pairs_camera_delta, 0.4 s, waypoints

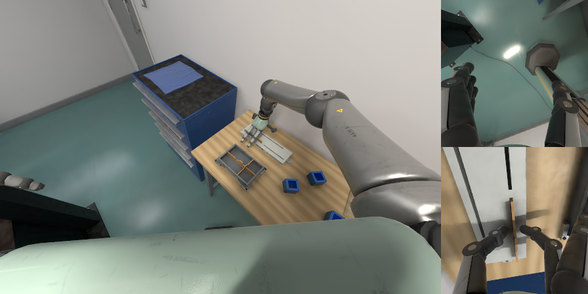R 209 -65 871, -8 62 78, -72 51 -48, 17, tips 0 -18 145, 23 101 130, 0 16 146, -23 103 129. L -486 89 320, 0 56 83, 100 -6 4, 126, tips 0 76 145, 23 -74 147, 0 -74 147, -23 -74 147. Base. Camera 722, 0 -56 -83

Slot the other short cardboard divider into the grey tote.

R: position x=+0 y=+2 z=+2 rotation rx=-0.1 ry=+0.0 rz=+0.0 grip=-12 thumb thumb_x=+0 thumb_y=+6 thumb_z=+0 index index_x=+0 index_y=+2 index_z=-1 middle middle_x=+0 middle_y=-6 middle_z=+0 ring ring_x=+0 ring_y=-1 ring_z=+0 | L: position x=+0 y=+0 z=+0 | base forward=+0 left=+0 turn_left=+0.0
